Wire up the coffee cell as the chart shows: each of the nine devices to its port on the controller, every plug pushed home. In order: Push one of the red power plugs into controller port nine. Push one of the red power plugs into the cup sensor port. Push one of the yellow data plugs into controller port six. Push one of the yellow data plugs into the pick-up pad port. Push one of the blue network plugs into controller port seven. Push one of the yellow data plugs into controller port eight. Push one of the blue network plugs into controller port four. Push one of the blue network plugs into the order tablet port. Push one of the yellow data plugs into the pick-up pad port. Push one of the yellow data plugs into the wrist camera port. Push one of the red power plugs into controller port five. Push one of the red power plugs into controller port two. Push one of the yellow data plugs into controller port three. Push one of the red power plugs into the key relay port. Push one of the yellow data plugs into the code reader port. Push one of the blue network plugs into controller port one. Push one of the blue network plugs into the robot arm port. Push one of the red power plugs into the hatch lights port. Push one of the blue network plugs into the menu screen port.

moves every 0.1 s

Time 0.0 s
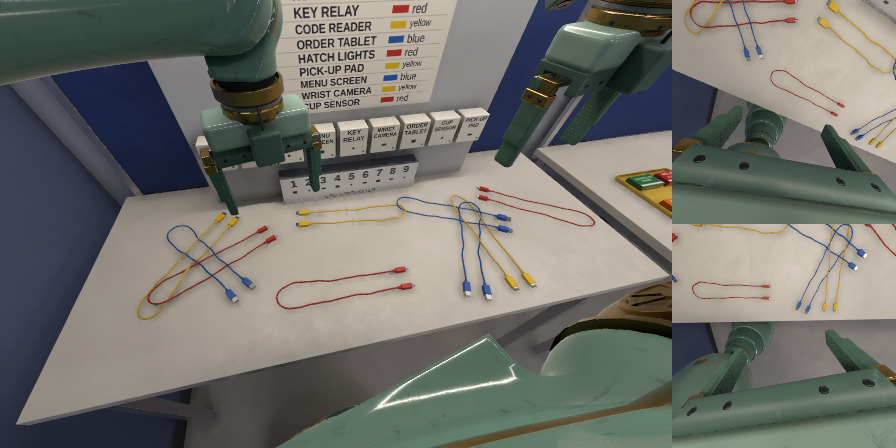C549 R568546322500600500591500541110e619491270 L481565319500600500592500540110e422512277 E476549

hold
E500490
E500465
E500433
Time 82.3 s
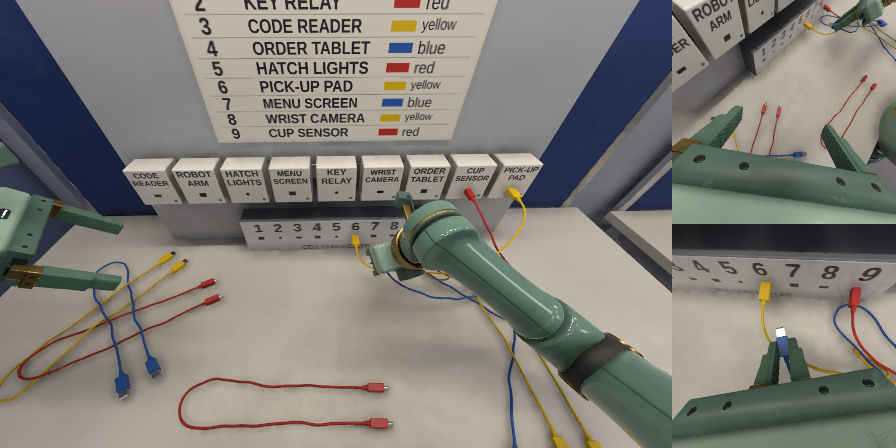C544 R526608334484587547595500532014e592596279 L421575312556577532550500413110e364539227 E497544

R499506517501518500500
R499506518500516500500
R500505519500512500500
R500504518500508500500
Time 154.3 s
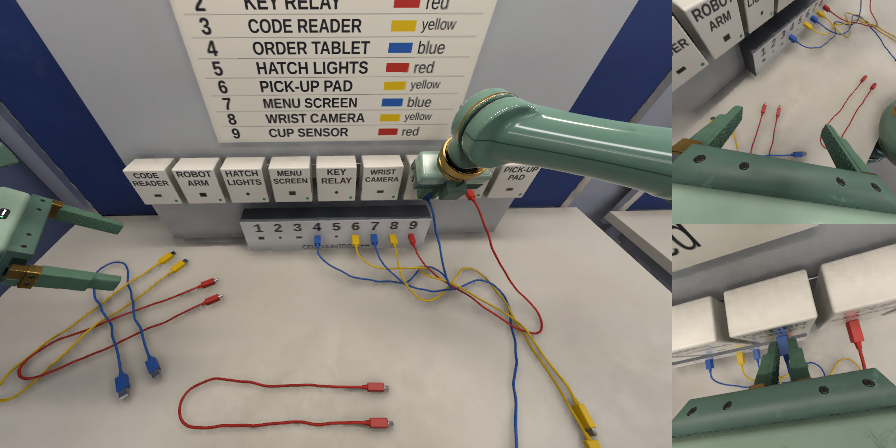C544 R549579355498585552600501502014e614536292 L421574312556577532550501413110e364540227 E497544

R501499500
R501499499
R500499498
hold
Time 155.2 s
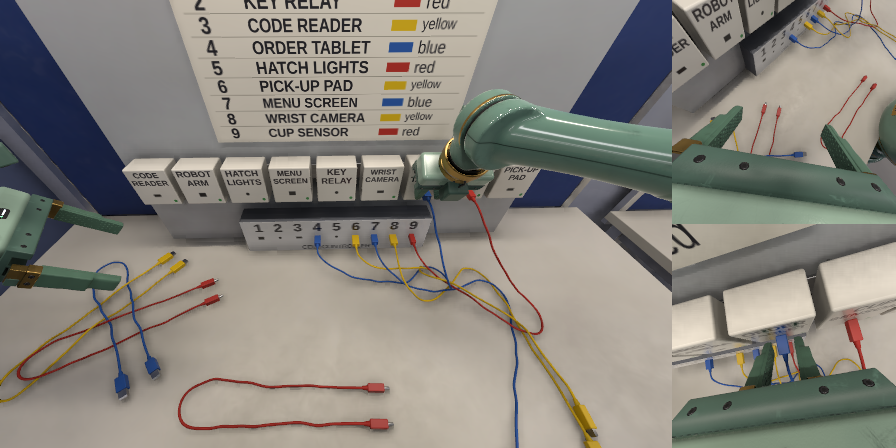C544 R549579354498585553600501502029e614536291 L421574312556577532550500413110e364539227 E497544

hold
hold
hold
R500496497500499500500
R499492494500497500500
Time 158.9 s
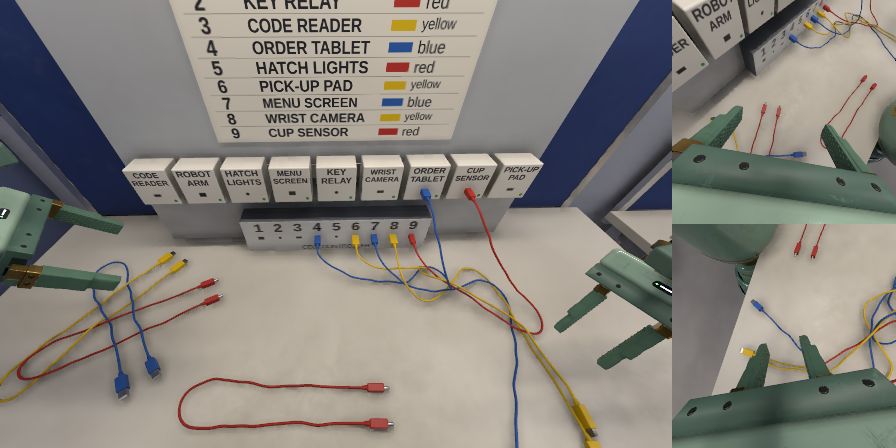C544 R587591283455585472447500585043e641538233 L421574311556577532550500413110e364539227 E497544

R512514490500481499500
R511513491500481499500
R512513492501481499500
R512514492501481500504
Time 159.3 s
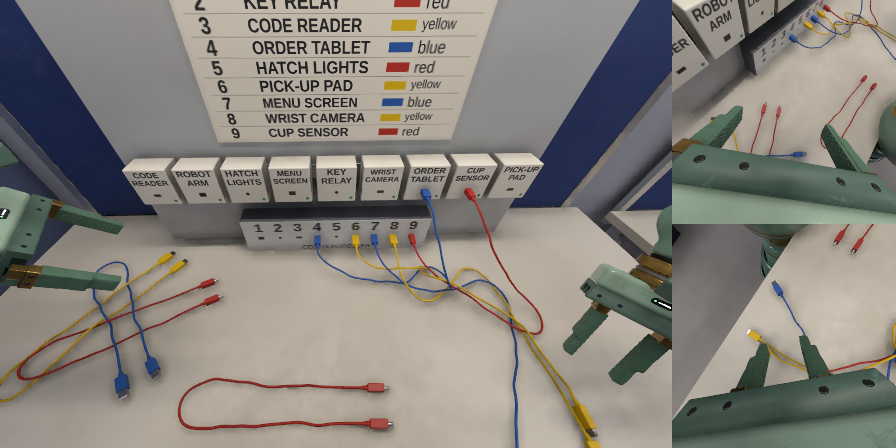C544 R593597279466585461425500567044e641539236 L421574311556577532550500413110e364539227 E497544

R512515492501481500500
R512514493501481499500
R512513493501482499500
R512514493501481500500
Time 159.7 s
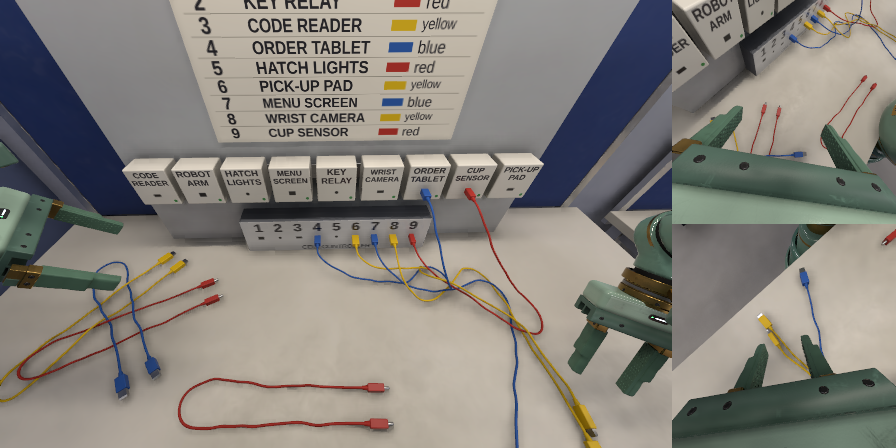C544 R598604276478586454410500543047e641540238 L421574311556577532550500413110e364539227 E497544

R512514493500481500500
R512514494500481499503
R512514494501482499500
R510513494501483500496
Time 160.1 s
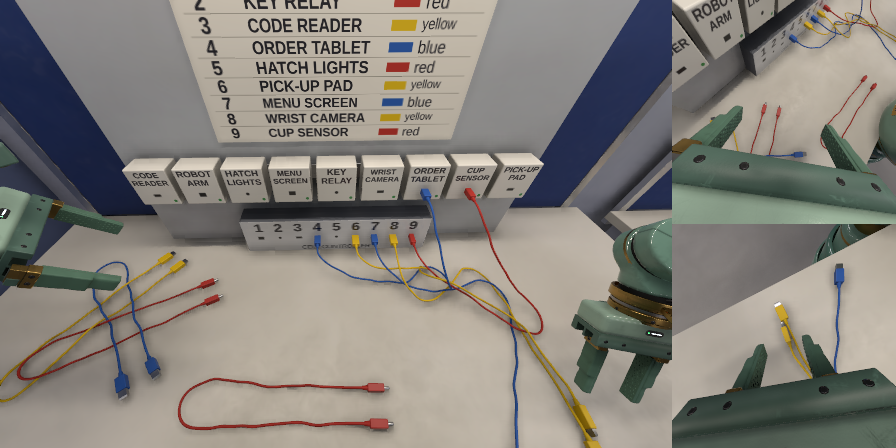C544 R603610274491586450401500517049e641542240 L421574311556577532550500413110e364539227 E497544

R508510495501486500500
R506506497501491500500
hold
R501500499500499500500
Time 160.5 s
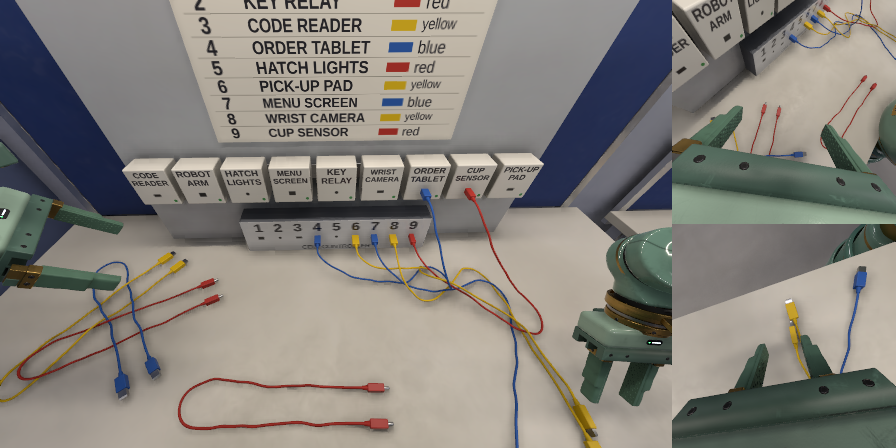C544 R605612273497587450400499506046e641542241 L421574311556577532550500413110e364539227 E497544

R500500500
hold
hold
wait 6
R500503498
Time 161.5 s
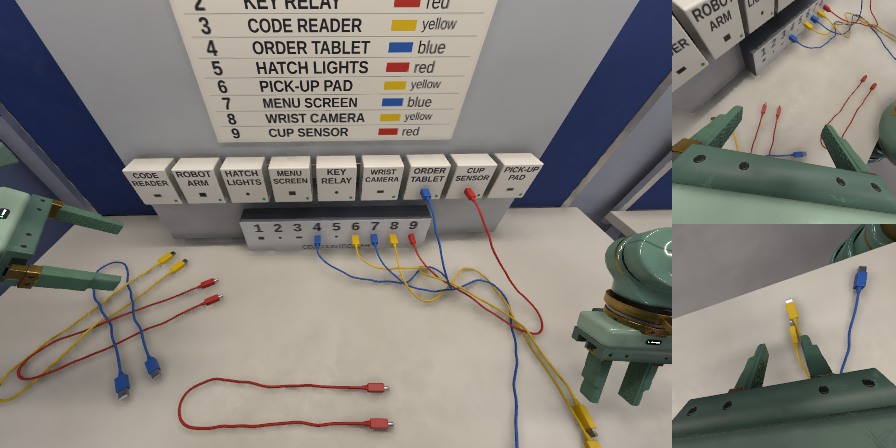C544 R605612273497587450400499506046e641542241 L421574311556577532550500413110e364539227 E497544

R500508495
R499513492
R499516491501501500500
R499515492
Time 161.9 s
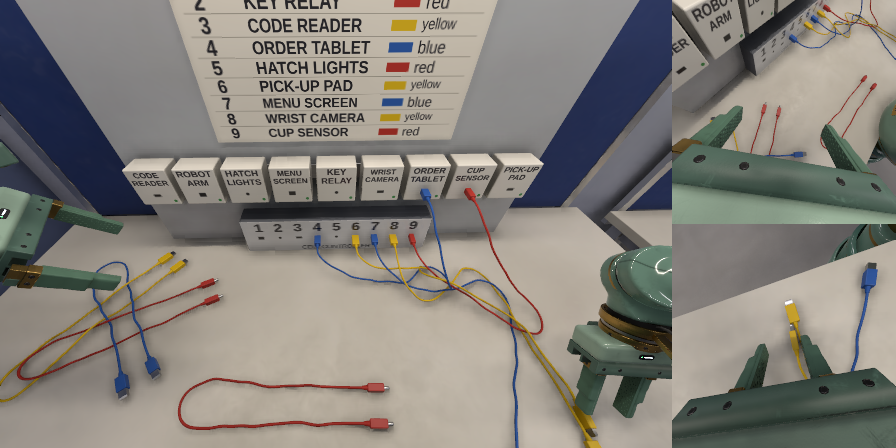C544 R605618270497587451400500506046e641542240 L421574311556577532550500413110e364540227 E497544

R500512493
R501509494
R502506496
R503502498
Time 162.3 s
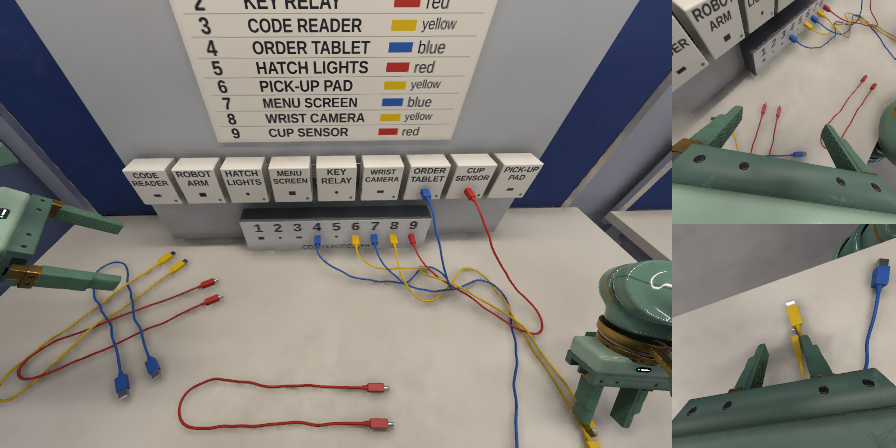C544 R605622268496587451400499506046e641543240 L421574311556577532550500413110e364539227 E497544

R505500499
R506499500
R506499499
R505499499
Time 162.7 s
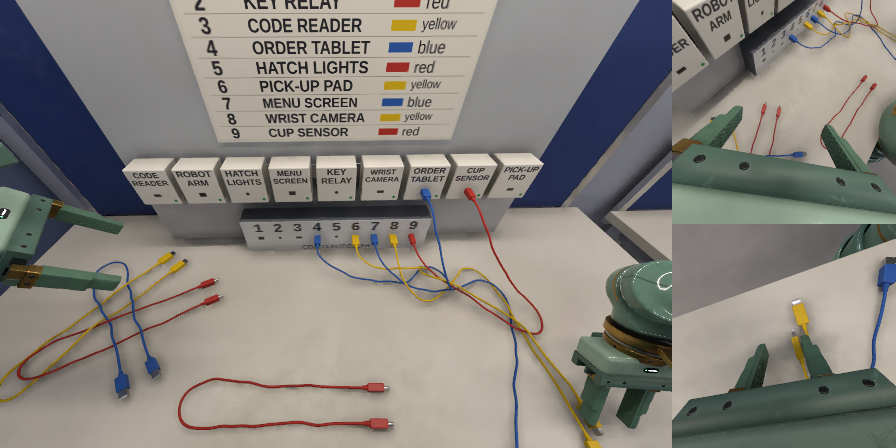C544 R607622267496587451400499506046e641542238 L421574311556577532550500413110e364539227 E497544

R504498499
R504497500
R504496500
R504497499
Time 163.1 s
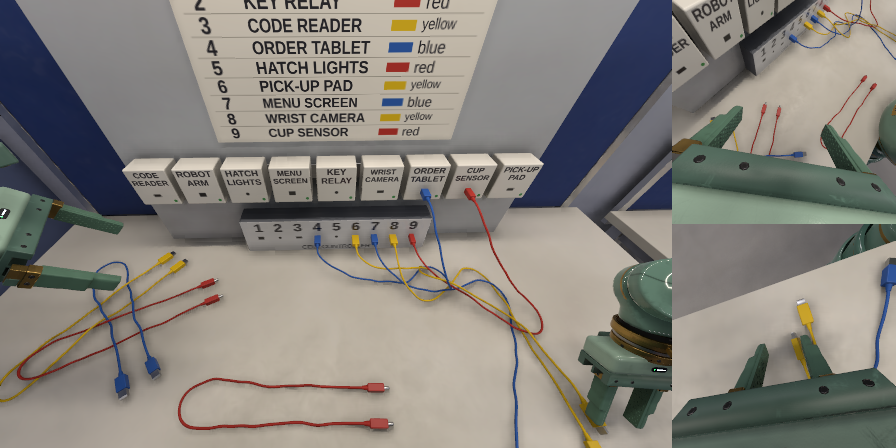C544 R609621267496587451400499506046e641541237 L421574311556577532550500413110e364539227 E497544

R505497499
R504497499
R503498500
hold
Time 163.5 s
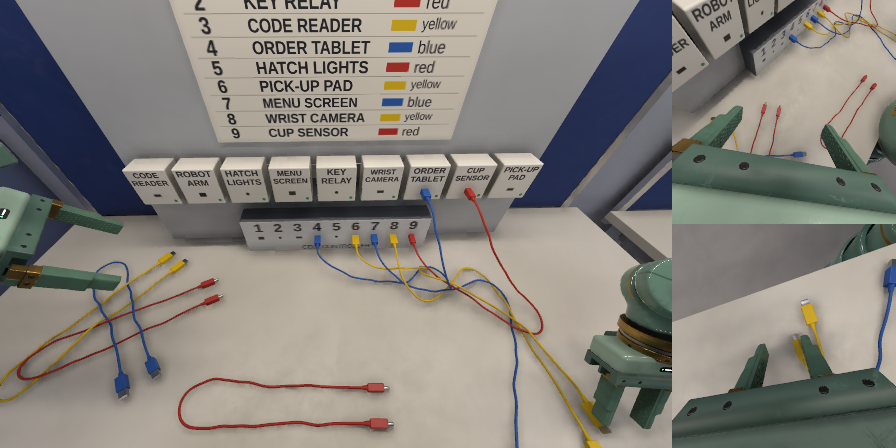C544 R611620267496587451400499506046e641541236 L421574312556577532550500413110e364539227 E497544

hold
hold
hold
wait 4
R501500499
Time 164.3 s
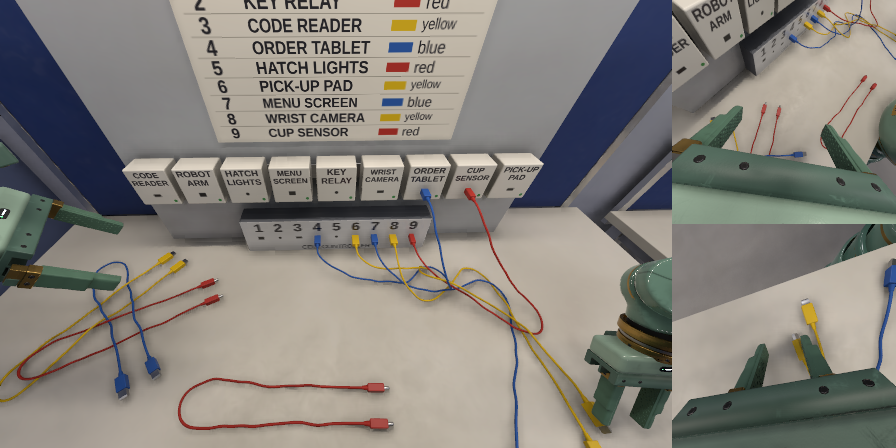C544 R611620267496587451400499506046e641541236 L421574311556577532550500413110e364539227 E497544

R502500499
R503500499
R504501500
R504501500
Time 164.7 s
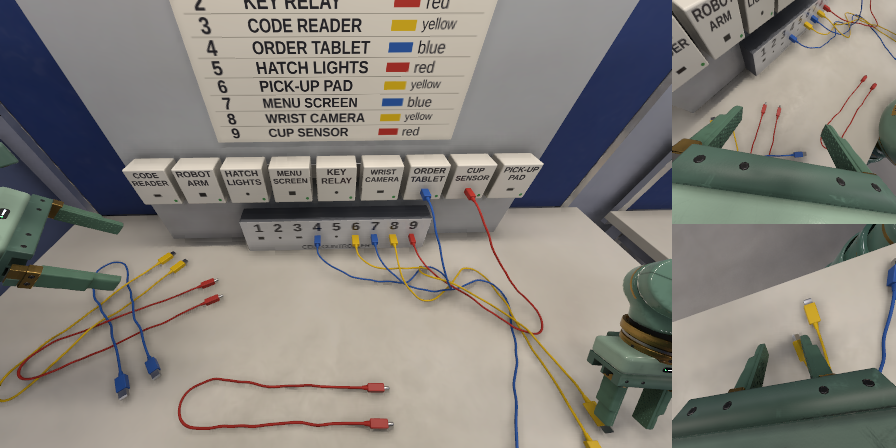C544 R612620267496587451400499506046e641540236 L421574312556577532550500413110e364539227 E497544

R504501499
R504501499
R504502500
R503502500
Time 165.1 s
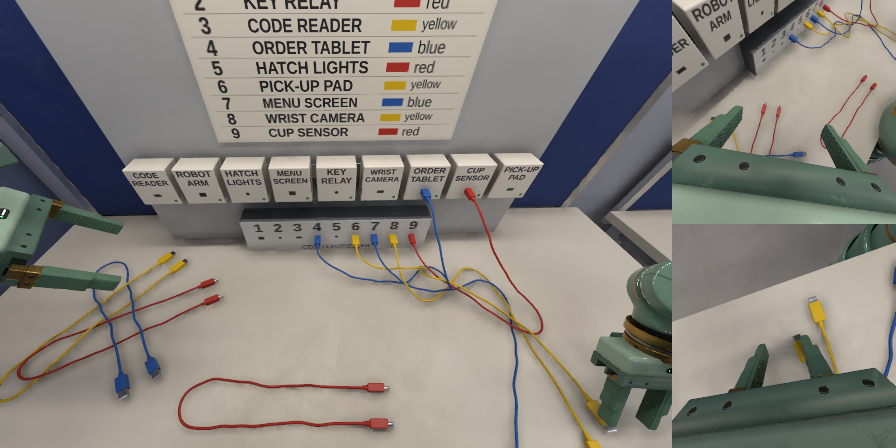C544 R613621267496587451400499506046e641540235 L421574312556577532550500413110e364539227 E497544

R502501499
hold
hold
R500500500
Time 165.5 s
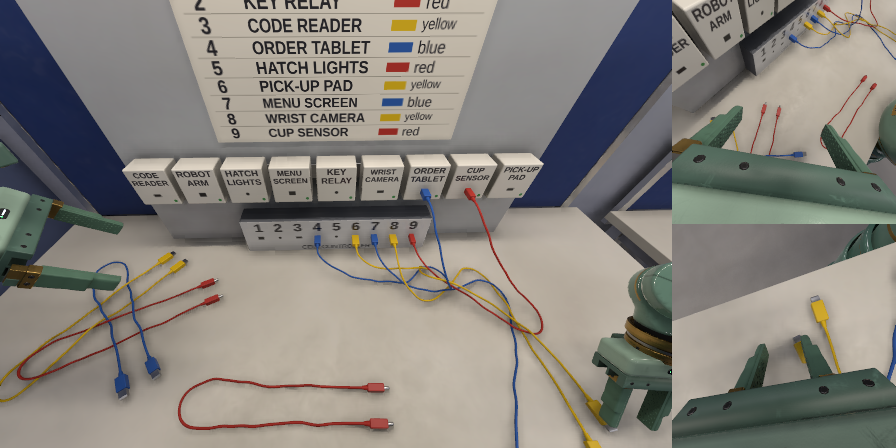C544 R614621267496587451400499506046e641540235 L421574312556577532550500413110e364539227 E497544

hold
hold
hold
hold
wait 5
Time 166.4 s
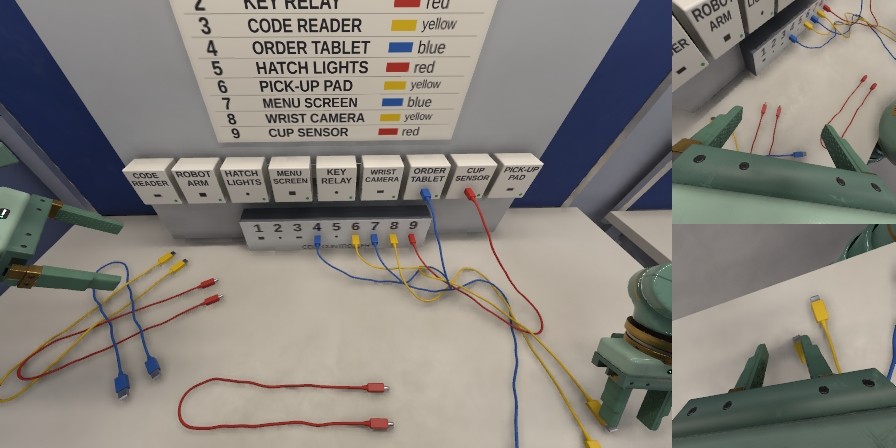C544 R614621267496587451400499506046e641540235 L421574311556577532550500413110e364539227 E497544

R500500500
R500501500
hold
R500501499
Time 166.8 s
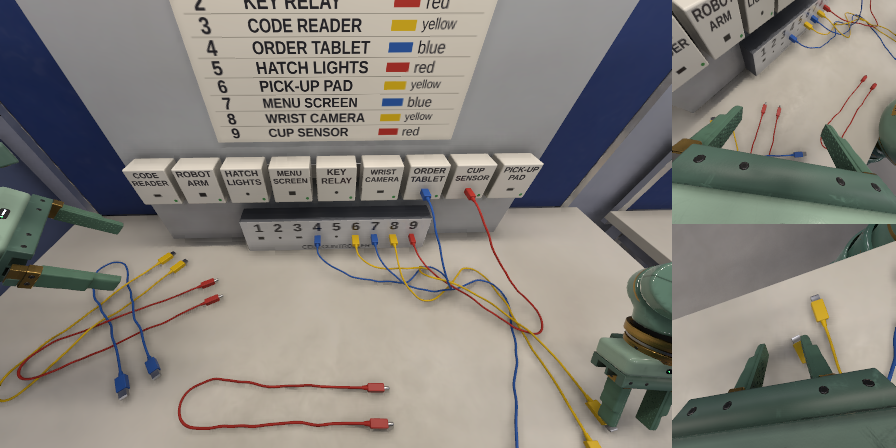C544 R614622267496587451400499506046e641540235 L421574311556577532550500413110e364539227 E497544

R500501499
hold
hold
R500499500
R500498501
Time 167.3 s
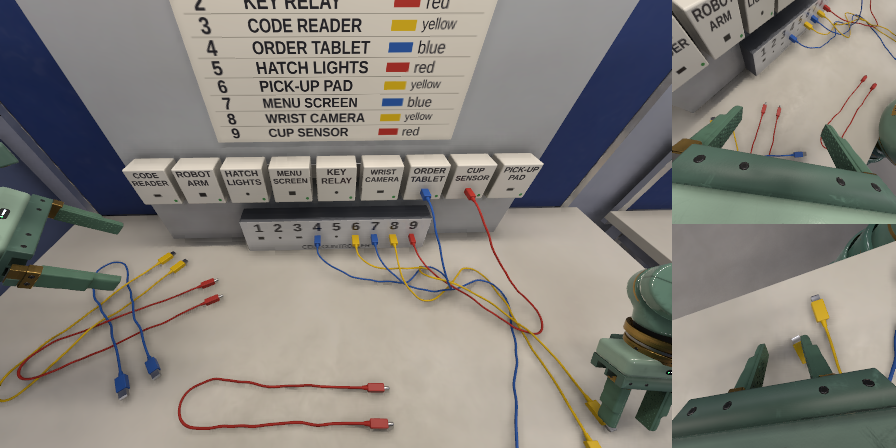C544 R614622267496587451400499506046e641540235 L421574311556577532550500413110e364540227 E497544

R499497501
R498495501
R499495500
R499495500
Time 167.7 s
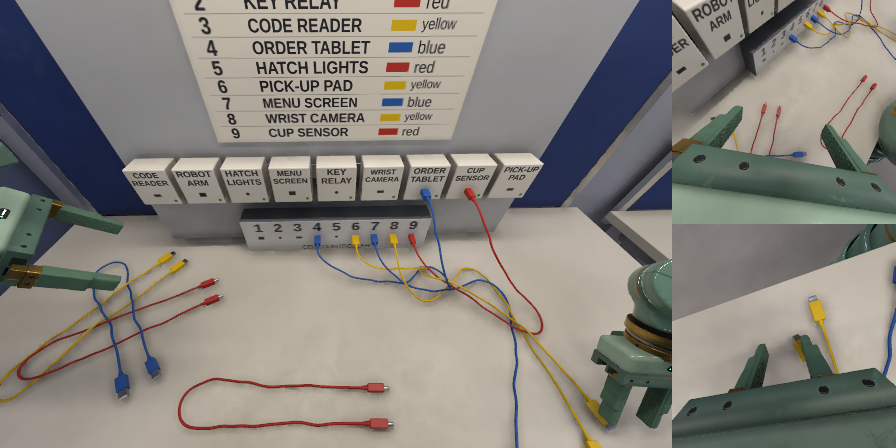C544 R614620267496587451400499506046e641540235 L421574311556577532550500413110e364539227 E497544

R499496500
R500497500
hold
hold
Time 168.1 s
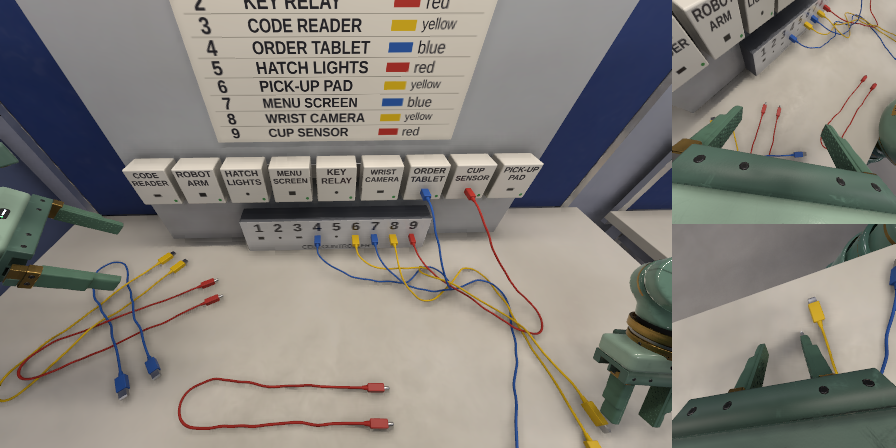C544 R613619267496587451400499506046e641540235 L421574311556577532550500413110e364539227 E497544

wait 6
R498499501500499500503
R496499502500498500491
R494499504500495500500
R492499506500493500485
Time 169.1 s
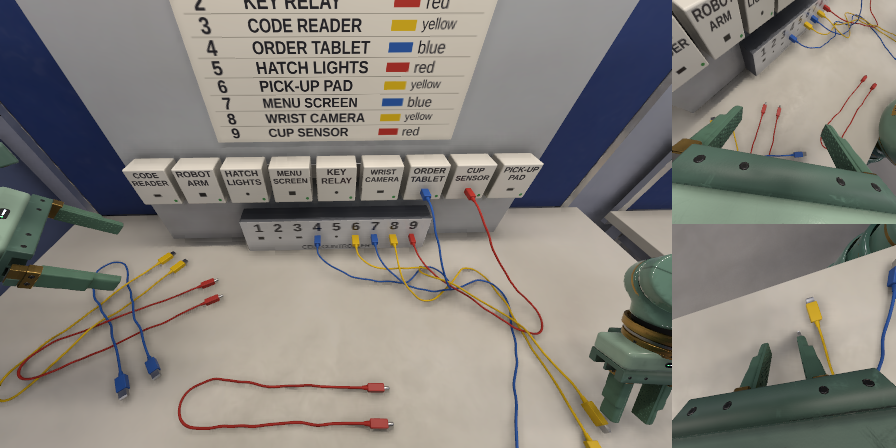C544 R612619268498587451400499503037e641541236 L421574312556577532550500413110e364539227 E497544

R490499507500493500500
R489498508500493500493
R490499507500492500500
R491500506500493500497
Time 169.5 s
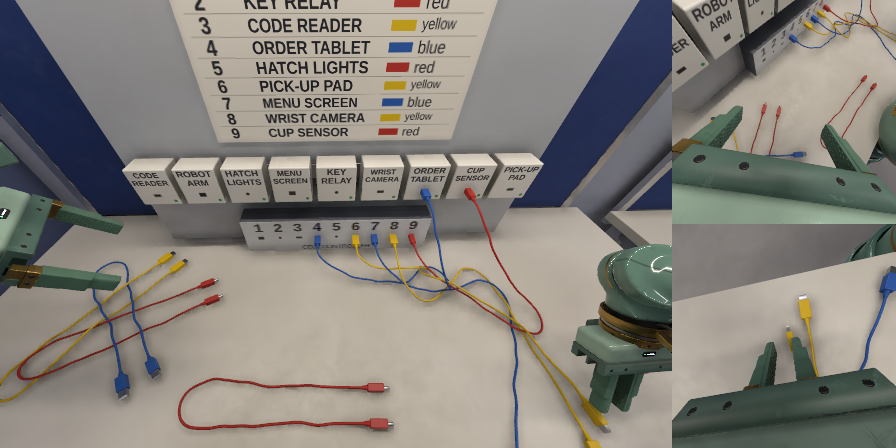C544 R608618272504587451400499492023e641543242 L421574311556577532550500413110e364539227 E497544

R493502503500495500500
R496505500500496500500
R498507497
R500508495
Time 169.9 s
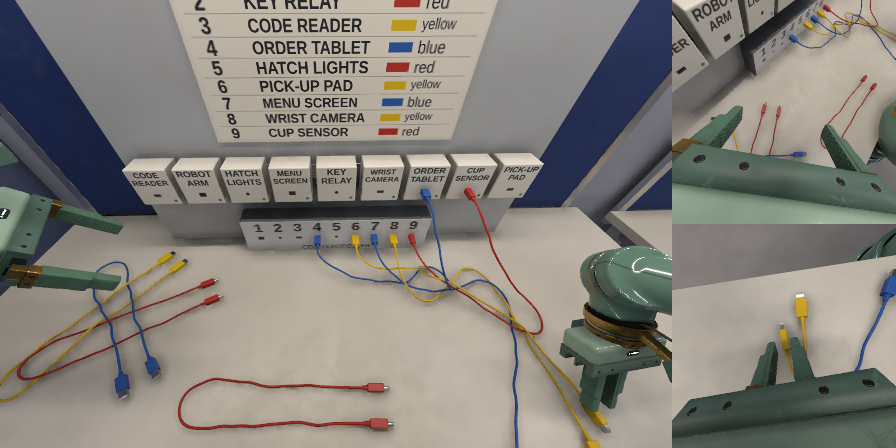C544 R605620272507587451401500486020e640545245 L421574311556577532550500413110e364539227 E497544

R501508495
R501507495
R500505497
R500503498
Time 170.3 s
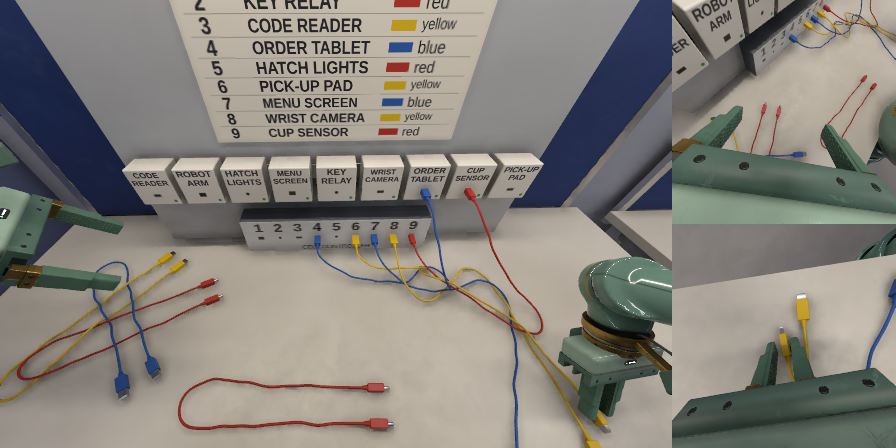C544 R606623270507587451401499486020e640545244 L421574311556577532550500413110e364539227 E497544

hold
hold
R500500500
hold
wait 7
